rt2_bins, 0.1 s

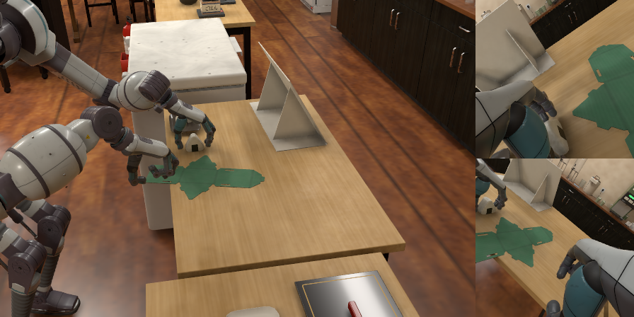R 643 -181 894, 0 0 -100, 86 51 0, 26, tips 24 26 133, 25 91 135, 8 54 93. L 659 219 792, -1 0 -100, -94 -34 0, 77, tips 22 -9 153, 30 -107 155, 6 -106 155. Base. Camera 1062 -1297 1674, -14 84 -52, 99 15 -3

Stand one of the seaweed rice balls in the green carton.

0 128 128 128 128 128 128 199 128 128 128 128 128 128 128 128 128 129 128 127 128 128 128 95 127 131 128 128 128 128 128 128 128 128 128 128
